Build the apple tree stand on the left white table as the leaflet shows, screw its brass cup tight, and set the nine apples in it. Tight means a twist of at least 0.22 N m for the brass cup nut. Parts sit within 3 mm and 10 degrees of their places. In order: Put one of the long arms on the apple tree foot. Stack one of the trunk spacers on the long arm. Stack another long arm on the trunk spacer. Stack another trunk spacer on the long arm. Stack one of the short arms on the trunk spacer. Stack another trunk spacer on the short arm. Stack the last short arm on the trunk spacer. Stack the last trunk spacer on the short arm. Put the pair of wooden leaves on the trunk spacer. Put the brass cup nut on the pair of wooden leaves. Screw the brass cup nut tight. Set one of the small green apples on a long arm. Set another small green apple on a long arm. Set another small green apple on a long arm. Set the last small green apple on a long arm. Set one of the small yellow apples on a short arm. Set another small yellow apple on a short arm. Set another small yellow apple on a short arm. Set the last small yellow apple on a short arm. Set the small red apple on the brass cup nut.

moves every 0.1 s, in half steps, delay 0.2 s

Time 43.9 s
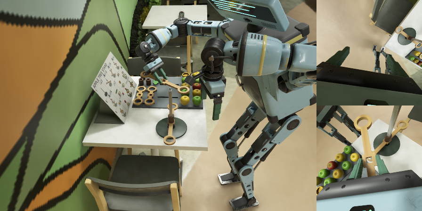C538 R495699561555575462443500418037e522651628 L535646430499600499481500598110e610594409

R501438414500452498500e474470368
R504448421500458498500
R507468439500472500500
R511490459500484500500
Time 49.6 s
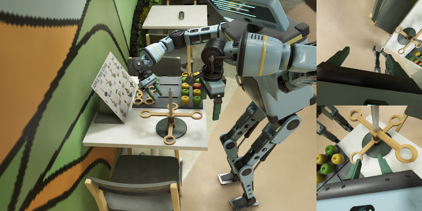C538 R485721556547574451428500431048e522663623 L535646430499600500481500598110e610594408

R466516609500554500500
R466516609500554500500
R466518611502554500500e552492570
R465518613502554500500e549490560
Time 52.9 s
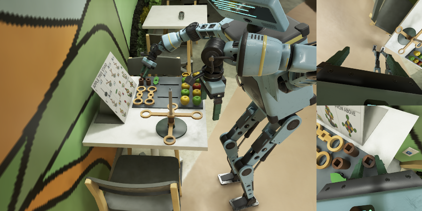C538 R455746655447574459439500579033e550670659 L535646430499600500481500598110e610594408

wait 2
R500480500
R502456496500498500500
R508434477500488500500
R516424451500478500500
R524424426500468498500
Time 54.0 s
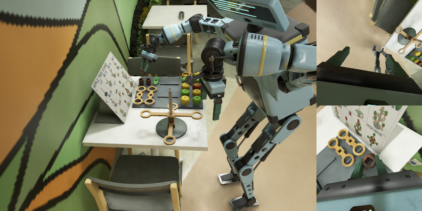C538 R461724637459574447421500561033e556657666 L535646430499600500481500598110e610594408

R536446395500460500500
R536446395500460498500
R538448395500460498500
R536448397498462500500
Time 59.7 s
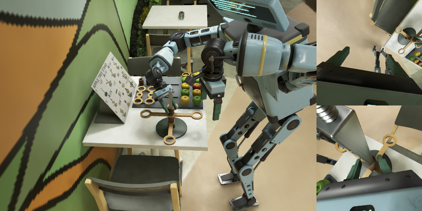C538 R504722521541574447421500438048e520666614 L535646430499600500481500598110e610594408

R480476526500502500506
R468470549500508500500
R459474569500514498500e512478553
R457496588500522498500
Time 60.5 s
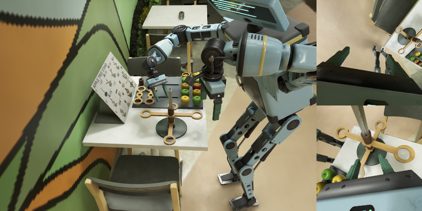C538 R491720548529574439410500457054e527663635 L535646430499600500481500598110e610594408

R462534601502532500500e538500555
R462534601502532500500e536498547
R462532601500532500500e535502541
R462532601500532500500
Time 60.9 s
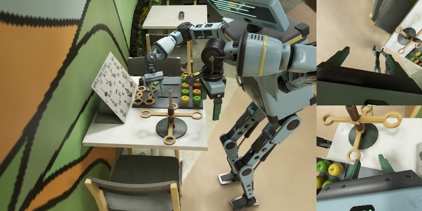C538 R484726568515574435403500478054e534664645 L535646430499600500481500598110e610594408

R462534601500532500500
R467540591500528500500
R473544572500524500500
R483542545502516500500
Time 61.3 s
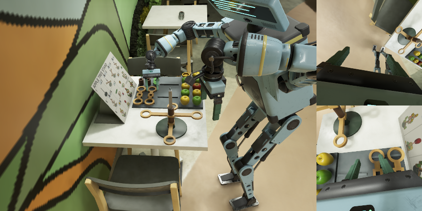C538 R474735592497574433400500504054e543666654 L535646430499600500481500598110e610594408

R492534521502508502500
R496520506
R500508502500502500500
hold
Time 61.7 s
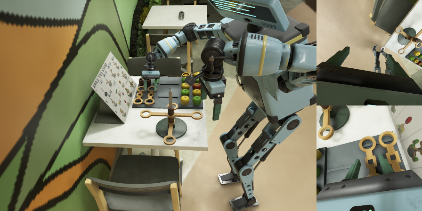C538 R472742599492574434401500512054e544669654 L535646430499600500481500598110e610594408

hold
hold
R500516498
R500534496
R500538496
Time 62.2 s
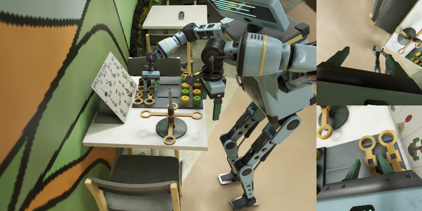C538 R472742599491574434401500513054e544669654 L535646430499600500481500598110e610594408

R500532500
R500518500
R500506500
R500500500
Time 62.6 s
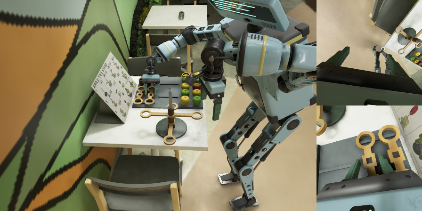C538 R472749598491574434401500513054e543673651 L535646430499600500481500598110e610594408

R500500500500500500460
R500500500500500500460
R500500500500500500460
R500500500500500500462
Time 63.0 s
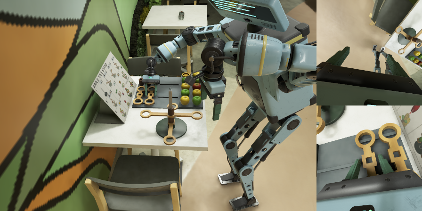C538 R472750598491574434401500513038e543674651 L535646430499600500481500598110e610594408

hold
hold
R500480500
R502460498
R513438487500498500500e510458527
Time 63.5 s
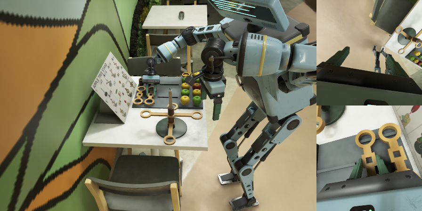C538 R472750598492574434401500513037e543674651 L535646430499600500481500598110e610594408

R530426468
R546426450500498500500
R560432439500496500500
R567436435500494500500
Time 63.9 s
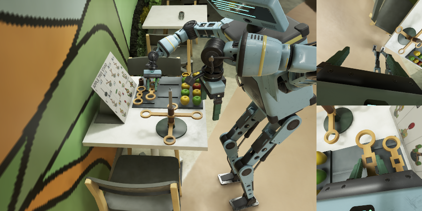C538 R476736593492575434401500512037e545666656 L535646430499600500481500598110e610594408

R569440432500494498500
R569442432500494498500
R569440432500494500500
R569438434500494500500
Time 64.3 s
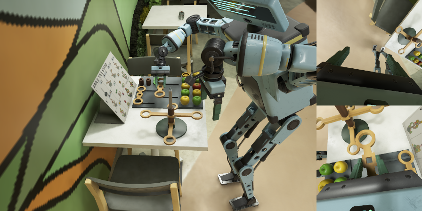C538 R493720577495575434400500508037e550657662 L535646430499600500481500598110e610594408

R569436434498494498500e494476496
R565436433
R563436431500496500500
R557434427
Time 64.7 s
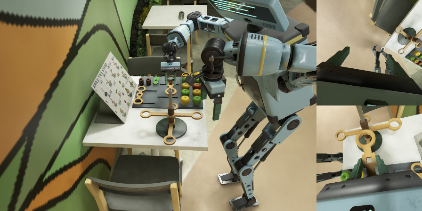C538 R506708564497575434400500505037e551654663 L535646430499600500481500598110e610594408

R548432424500500500500
R538434419500504498500
R524436416498508498500e441468440
R504444417498510500500
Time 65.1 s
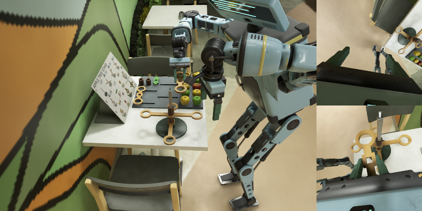C538 R519692545497575434400500504037e541648655 L535646430499600500481500598110e610594409

R486456427498510500500
R476474448
R474490470498504500500
R483498487
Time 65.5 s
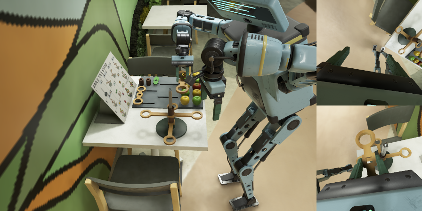C538 R518682530493574434401500510037e531643644 L535646429499600500481500598110e610594409

hold
R500500500
hold
hold
hold
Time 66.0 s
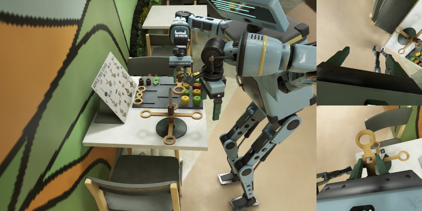C538 R515682527492574433401500512037e529643640 L535646430499600500481500598110e610594409

hold
R479502492
R458504481
R446506474
R442512472
R463522483e488506477
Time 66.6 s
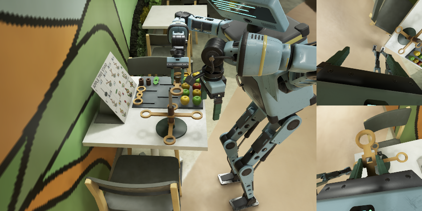C538 R511682526492574433401500512037e527644638 L535646430499600500481500598110e610594408

R488530495
R500530500
R502524500
R500512500
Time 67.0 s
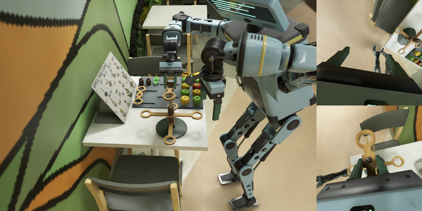C538 R502688522492574433401500512037e524647633 L535646430499600500481500598110e610594408

hold
hold
hold
R500520500
R500544500
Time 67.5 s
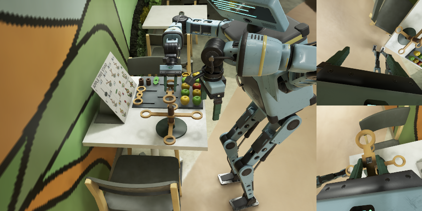C538 R503690522492574433401500512037e524647633 L535646430499600500481500598110e610594408

R500568500
R500582500
R502582500e499532492
R502572500e502528496
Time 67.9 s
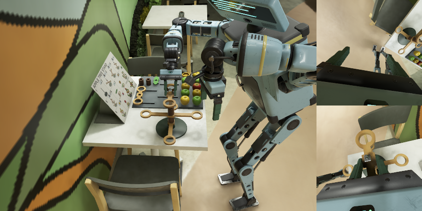C538 R502701522492574433401500512037e525655632 L535646430499600500481500598110e610594408

R502550500
R502530502
R502514502
hold
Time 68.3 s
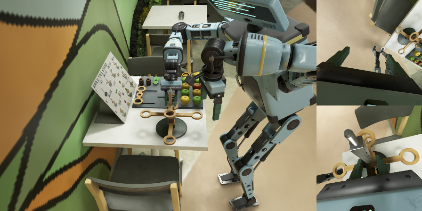C538 R502715522492574433401500512037e525660631 L535646430499600500481500598110e610594408

hold
R502502500502500500517
hold
hold
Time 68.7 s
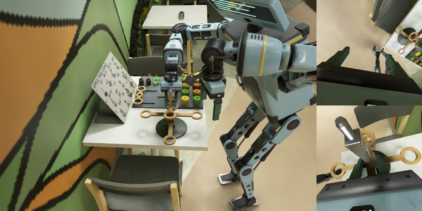C538 R502716522492574434401500512040e525660631 L535646430499600500481500598110e610594408

hold
hold
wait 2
R501486516
R501472536500502500494
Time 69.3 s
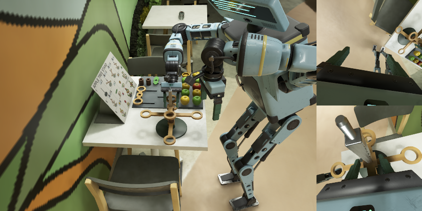C538 R503716522492575434401500512054e525660631 L535646430499600500481500598110e610594408

R495460563498506500500
R486458583498510500500
R476474600500516500500e552478576
R464498611500522498500e560484576
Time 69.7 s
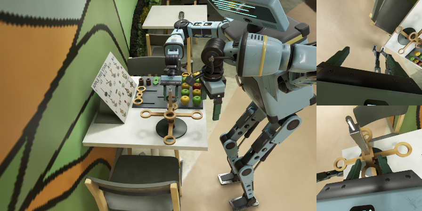C538 R501708535489574434401499516048e531656643 L535646430499600500481500598110e610594408

R459516614498522498500e564496569
R458526612500520500500e561502558
R460534611502520500500e556502548
R458534610500520500500e553498542
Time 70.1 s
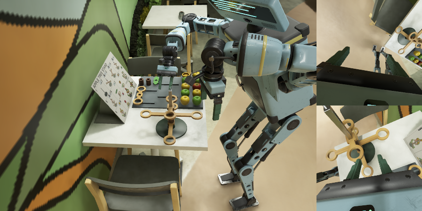C538 R493711560478574436405500532048e545654658 L535646430499600500481500598110e610594408

R460538609500522500500
R460536609502522500500
R460536611502520500500
R460534611500520500500
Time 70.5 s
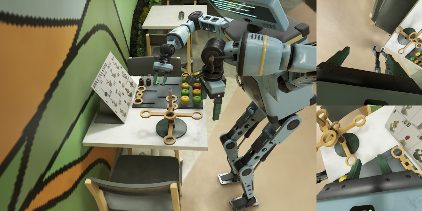C538 R485718584469574441412500547048e556654666 L535646430499600500481500598110e610594408

R461534613500520500500
R461532613502520500500
R461532613502520500500
R460530611500522500500
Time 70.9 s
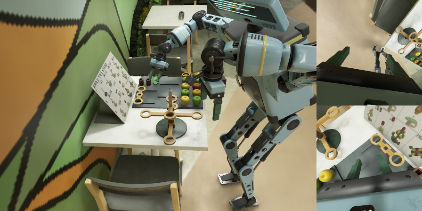C538 R477725606461574445419500558048e561655669 L535646430499600500481500598110e610594408

R464534603500520500500
R469538589502518500500
R480538558502512500500e489510493
R490534529502506500500e489508493
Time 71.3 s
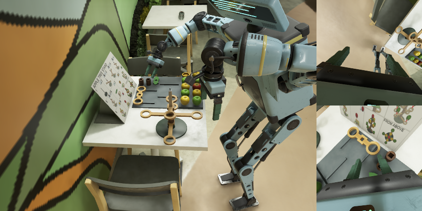C538 R468733632453574453430501571048e562658669 L535646430499600500481500598110e610594408

R495520510500504502500e492506495
Re502502500
hold
hold
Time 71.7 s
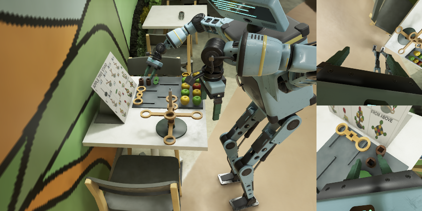C538 R467738636451574454432500573048e560659668 L535646430499600500481500598110e610594408

hold
hold
R496518498
R494536498
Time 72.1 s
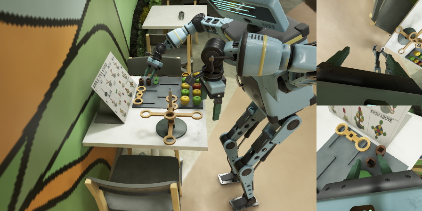C538 R467738636451574454432500573048e560659668 L535646430499600500481500598110e610594408

R496542498
R498534500
R500520500
hold
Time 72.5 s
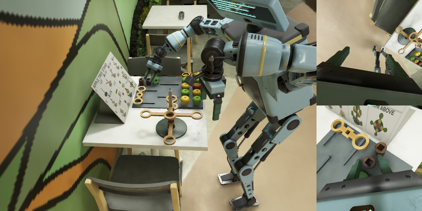C538 R466746636451574454432500573048e558664666 L535646430499600500481500598110e610594408

hold
R502500500500500500460
R500500500500500500460
R500500500500500500460
R500500500500500500490
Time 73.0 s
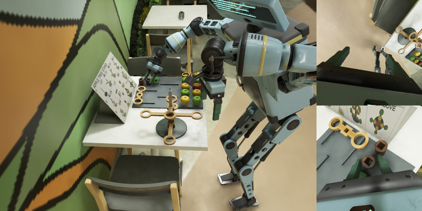C538 R466746636451574454432500573042e558664666 L535646430499600500481500598110e610594408

R500500500500500500490
R500500500500500500490
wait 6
R500480500
R500458496500498500500
R504436480500488500500
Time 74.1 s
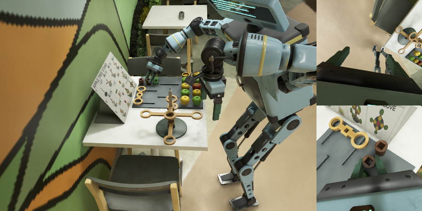C538 R466746636451574454432500573032e558664666 L535646430499600500481500598110e610594408

R513424457500476498500
R519424432500468498500
R523430412500462500500
R527434404500458500500
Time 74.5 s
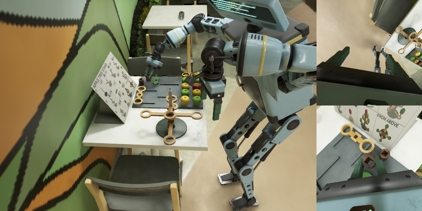C538 R468731629457574449424500564032e560658668 L535646430499600500481500598110e610594408

R527438402498456500500e475486488
R526440400498456500500
R528442400500456498500
R529444402500456498500
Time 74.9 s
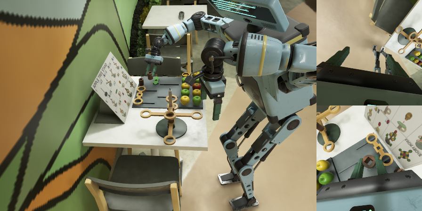C538 R473719611472574439409500541032e557655667 L535646430499600500481500598110e610594409

R527440402500456500500
R529442404500458500500
R529442404498458500500e446486456
R529442404498458500500
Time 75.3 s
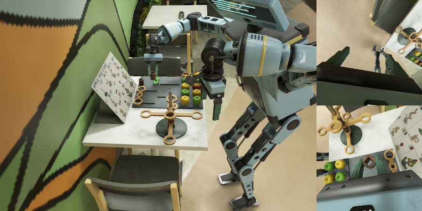C538 R479706589495575434400500508032e549654661 L535646430499600500481500598110e610594409

R527442404500458500500
R529442406500456500500
R529442406500456500500
R529444406500458498500e446476418
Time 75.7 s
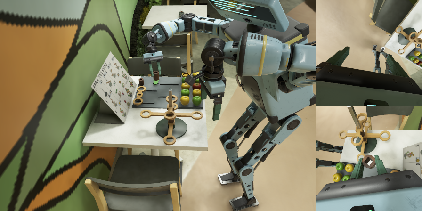C538 R486693567516574435403500476032e536651650 L535646430499600500481500598110e610594409

R529448406500460498500
R529456411498464500500
R530468421498470500500
R524482442500480500500
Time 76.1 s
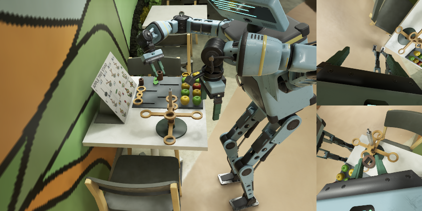C538 R493679543539574445418500442032e522646627 L535646430499600499481500598110e610594409

R517492463500490500500
R509498481500496500500
hold
hold
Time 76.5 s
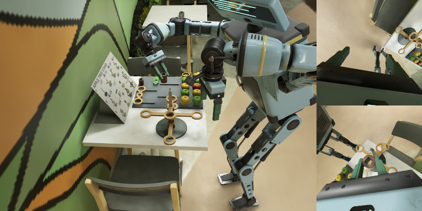C538 R497676532546574451427500432032e519645619 L535646430499600500481500598110e610594409

hold
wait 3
R511502483
R523502464
R532506451e494496478
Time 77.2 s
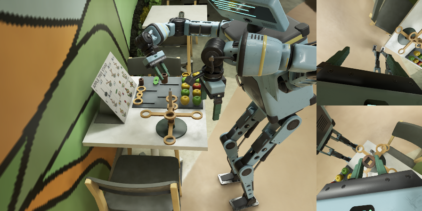C538 R497676532546574451427500432032e519645619 L535646430499600500481500598110e610594408

R532512449e494498476
R520522468
R505530492
R500528500
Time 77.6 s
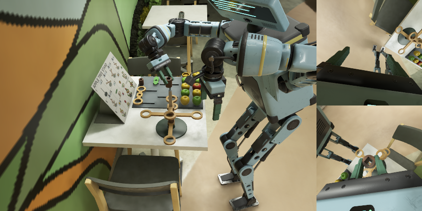C538 R503678522546574451427500432032e518645614 L535646430499600500481500598110e610594408

R500522502
R500512500
hold
hold
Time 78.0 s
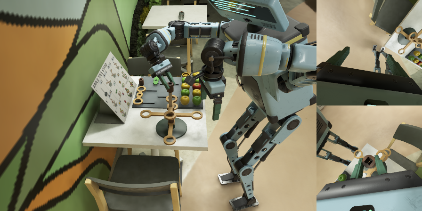C538 R504684521546574451427500432032e518648614 L535646430499600500481500598110e610594408

R500500500
R500504500
R500518500
R500538500
R500562500
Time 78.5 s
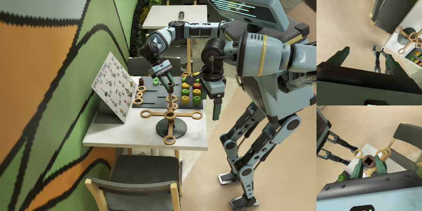C538 R504685521546574451427500432032e518649614 L535646430499600500481500598110e610594408

R500578500
R502576500
R502564500e502524498
R502544500
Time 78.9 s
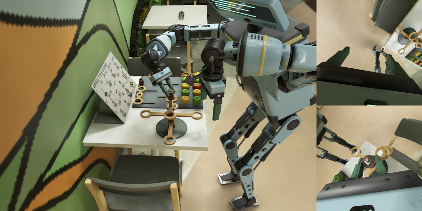C538 R504699521546574451427501432032e518657613 L535646430499600500481500598110e610594408

R502526500
R502512500
hold
hold
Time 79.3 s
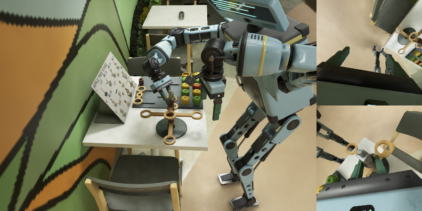C538 R504707521546574451427500432032e518659613 L535646430499600500481500598110e610594408

R502502500500498500515
hold
hold
hold
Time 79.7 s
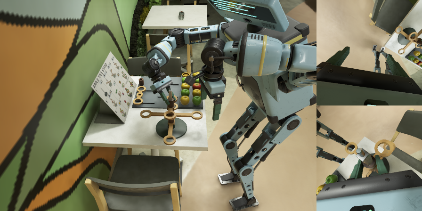C538 R504708521546574451427500431042e518659613 L535646430499600500481500598110e610594408

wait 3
R489486511
R476476526500502500506
R459474545500508502500
R449482564502514502500
